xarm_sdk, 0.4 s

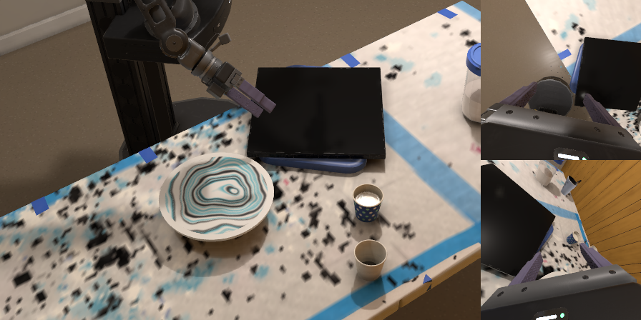R 407 -508 208, 79 -10 -60, 47 -54 70, 88. L 461 -33 286, 0 0 -100, 0 -100 0, 110. Camera 725 -1697 1298, -22 66 -71, 97 23 -8
right.set_servo_cartesian([407.1, -507.6, 207.9, 130.7, -22.5, 64.8])
right.set_gripper_position(683)
left.set_servo_cartesian([461.2, -33.2, 285.7, -179.9, 0.0, 0.0])
left.set_gripper_position(850)

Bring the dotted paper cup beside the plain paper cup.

right.set_servo_cartesian([459.5, -543.4, 209.0, 135.9, -30.3, 47.3])
right.set_gripper_position(706)
left.set_servo_cartesian([461.3, -33.1, 285.6, -180.0, 0.0, 0.0])
